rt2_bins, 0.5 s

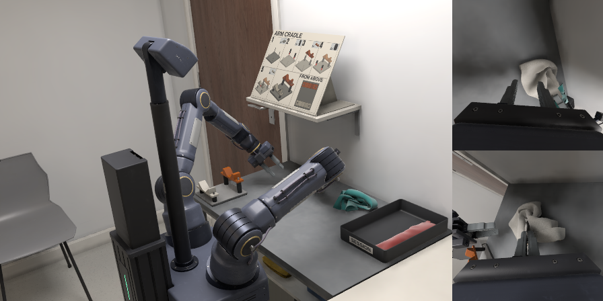R 632 170 67, 21 78 -59, 48 -61 -63, 2. L 582 326 67, 48 -43 -77, 57 -51 64, 40. Base. Camera -540 -1269 913, 46 82 -35, 85 -52 -11

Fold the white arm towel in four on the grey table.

0 124 127 132 126 137 116 247 128 128 128 128 128 128 163 128 128 128
